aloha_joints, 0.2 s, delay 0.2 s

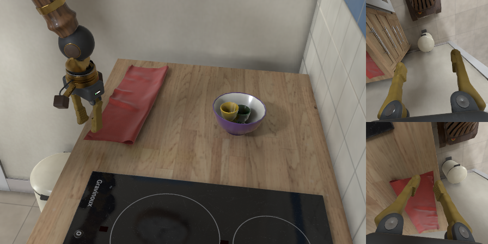R joints 152 3 -43 139 48 -25 -56, 254 -414 56, 2 1 -100, 49 87 1, 32. L joints 151 -10 42 78 -14 -73 46, 428 -40 248, 0 1 -100, 0 100 1, 100. Torso joints 399. Camera -428 -702 640, 77 7 -63, 11 -99 3
[2.628, -0.174, 0.737, 1.366, -0.246, -1.278, 0.797, 1.00, 2.655, 0.050, -0.759, 2.423, 0.841, -0.437, -0.981, 0.32, 0.399]

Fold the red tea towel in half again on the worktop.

[2.627, -0.175, 0.737, 1.366, -0.246, -1.277, 0.797, 1.00, 2.551, -0.005, -0.859, 2.392, 1.038, -0.561, -0.620, 0.32, 0.399]
